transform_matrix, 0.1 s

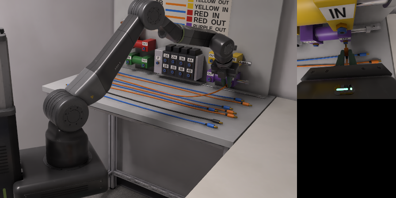R 809 140 64, 41 27 -87, 55 -84 0, 12. Base. Camera -150 -1106 565, 39 85 -36, 91 -41 4
matrix: 0.727 0.549 0.413 0.809 0.476 -0.836 0.273 0.140 0.495 -0.002 -0.869 0.064; gripper: 0.012
base: 0.000 0.000 0.000

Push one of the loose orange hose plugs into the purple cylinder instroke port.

matrix: 0.726 0.550 0.413 0.813 0.477 -0.835 0.273 0.143 0.495 -0.001 -0.869 0.065; gripper: 0.000
